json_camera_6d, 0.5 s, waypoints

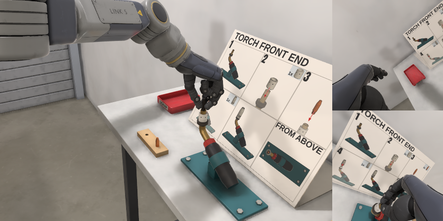R 84 -18 760, 8 86 50, 96 -19 18, 0, tips 16 39 124, 23 51 125, 6 54 125, -10 43 56, -22 42 51. L -140 -323 922, -1 87 49, -89 22 -40, 96, tips 15 12 123, 21 -106 124, 4 -106 125, -13 -107 122, -28 -104 102. Base. Camera 524, 0 -87 -48
{"right": {"position": [0.084, -0.018, 0.760], "rotation": [-0.253, -0.467, 0.847, 0.964, -0.191, 0.183], "gripper": 0.000, "thumb": [0.016, 0.039, 0.124], "index": [0.023, 0.051, 0.125], "middle": [0.006, 0.054, 0.125], "ring": [-0.010, 0.043, 0.056], "little": [-0.022, 0.042, 0.051]}, "left": {"position": [-0.140, -0.323, 0.922], "rotation": [0.454, 0.435, -0.778, -0.891, 0.215, -0.400], "gripper": 0.096, "thumb": [0.015, 0.012, 0.123], "index": [0.021, -0.106, 0.124], "middle": [0.004, -0.106, 0.125], "ring": [-0.013, -0.107, 0.122], "little": [-0.028, -0.104, 0.102]}, "base": [0.000, 0.000, 0.000]}

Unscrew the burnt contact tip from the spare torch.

{"right": {"position": [0.085, -0.018, 0.758], "rotation": [-0.577, -0.397, 0.714, 0.814, -0.355, 0.460], "gripper": 0.000, "thumb": [0.014, 0.052, 0.119], "index": [0.022, 0.047, 0.123], "middle": [0.006, 0.048, 0.121], "ring": [-0.011, 0.043, 0.056], "little": [-0.022, 0.042, 0.051]}, "left": {"position": [-0.140, -0.323, 0.922], "rotation": [0.454, 0.435, -0.777, -0.891, 0.215, -0.400], "gripper": 0.096, "thumb": [0.015, 0.012, 0.123], "index": [0.021, -0.106, 0.124], "middle": [0.004, -0.106, 0.125], "ring": [-0.013, -0.107, 0.122], "little": [-0.028, -0.104, 0.102]}, "base": [0.000, 0.000, 0.000]}
